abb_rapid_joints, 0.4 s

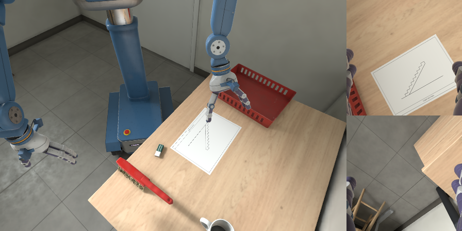R joints 103 0 56 0 -45 -90, 672 -225 199, 3 0 -100, 0 100 0, 126, tips 0 -75 146, 12 74 147, -12 74 147. L joints 127 28 106 50 19 21, 584 394 243, 43 19 -88, 21 -97 -11, 126, tips 0 75 145, 12 -74 147, -12 -74 147. Torso joints 752. Camera 997 153 799, -60 6 -80, 13 99 -2
T_ROB_R: MoveAbsJ [103.2,0.0,55.7,0.1,-44.8,-90.1], vmax, fine, tool0;
T_ROB_R: g_MoveTo 126.1;
T_ROB_R: Set_thumb [0.0,-74.9,145.6];
T_ROB_R: Set_index [11.5,73.6,146.7];
T_ROB_R: Set_middle [-11.5,73.6,146.7];
T_ROB_L: MoveAbsJ [126.7,27.8,105.8,49.8,19.0,21.4], vmax, fine, tool0;
T_ROB_L: g_MoveTo 126.1;
T_ROB_L: Set_thumb [0.0,75.1,145.5];
T_ROB_L: Set_index [11.5,-74.1,146.6];
T_ROB_L: Set_middle [-11.5,-74.0,146.6];
Set_torso [752.0];

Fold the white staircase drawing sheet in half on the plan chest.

T_ROB_R: MoveAbsJ [103.2,0.0,55.8,0.1,-44.9,-90.1], vmax, fine, tool0;
T_ROB_L: MoveAbsJ [124.1,25.0,101.2,30.9,3.7,53.8], vmax, fine, tool0;
